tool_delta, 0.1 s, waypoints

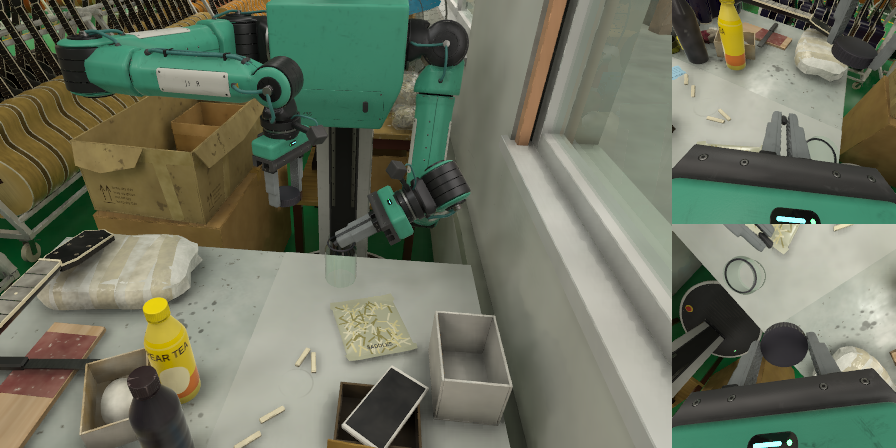R -96 425 726, 0 100 0, -54 0 -84, 57. L 14 487 664, -88 46 -14, -16 -1 99, 8. Camera 648, 0 57 82, 100 0 0

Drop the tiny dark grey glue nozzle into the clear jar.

R500500500500499500490 L499525486496513502492
